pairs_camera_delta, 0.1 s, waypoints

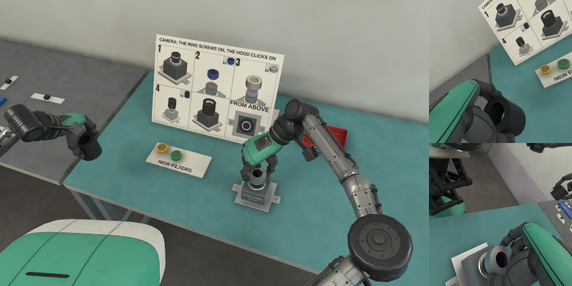R 116 88 880, 6 64 77, -97 22 -10, 27, tips 15 18 124, 16 75 125, 7 44 64, -10 42 57, -21 40 52. L -351 5 891, 6 64 76, -18 76 -62, 49, tips 15 -13 124, 24 -78 125, 6 -77 126, -10 -43 56, -22 -42 51. Camera 1636, -6 -64 -77

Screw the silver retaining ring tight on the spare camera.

R: position x=+0 y=+1 z=+2 rotation rx=+0.5 ry=+5.9 rz=+7.0 grip=-15 thumb thumb_x=+1 thumb_y=+21 thumb_z=-4 index index_x=+1 index_y=-21 index_z=-5 middle middle_x=+0 middle_y=+0 middle_z=-1 ring ring_x=+0 ring_y=+0 ring_z=+0 little little_x=+0 little_y=+1 little_z=-1 | L: position x=+0 y=+0 z=+0 rotation rx=+0.0 ry=+0.2 rz=+0.8 grip=-14 thumb thumb_x=+3 thumb_y=-42 thumb_z=-13 index index_x=-3 index_y=+23 index_z=-6 middle middle_x=+0 middle_y=+18 middle_z=-5 ring ring_x=+0 ring_y=+1 ring_z=+0 little little_x=+1 little_y=+1 little_z=+1
